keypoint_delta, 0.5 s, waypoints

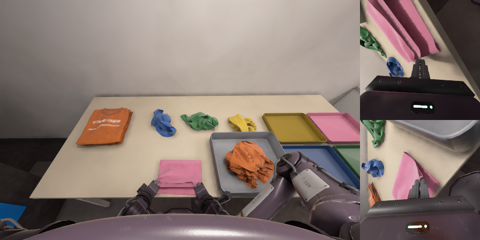R 91 712 160, -11 74 66, 49 62 -61, 3. L -133 712 174, 17 73 66, -66 58 -47, 2. Base. Head 0 50. Camera 762, -1 77 64, 100 1 0

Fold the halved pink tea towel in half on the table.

R499504502505517483503509487 L500505499497509488493517484 B500500500
